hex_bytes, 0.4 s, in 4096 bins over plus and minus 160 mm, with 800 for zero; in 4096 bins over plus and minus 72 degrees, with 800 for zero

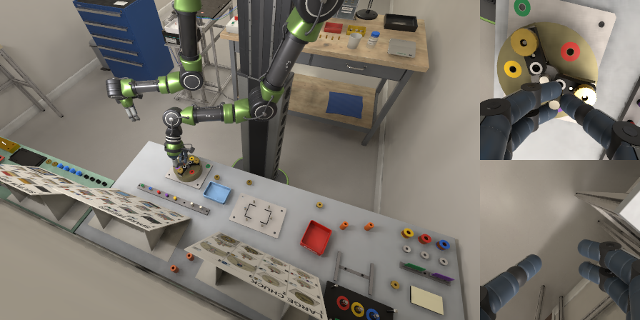R -605 846 915, 1 100 0, 34 0 -94, 34, tips 0 -26 146, 12 25 147, -12 25 146. L -302 842 595, 0 100 7, -26 7 -96, 0, tips 0 8 145, 12 -7 146, -12 -9 147. Base. Camera 1808, -4 81 58, 100 4 0

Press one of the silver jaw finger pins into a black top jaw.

800800800800800800BA780080080080080080080080080080080180B800800800FFF800800800800800800800800800800800800
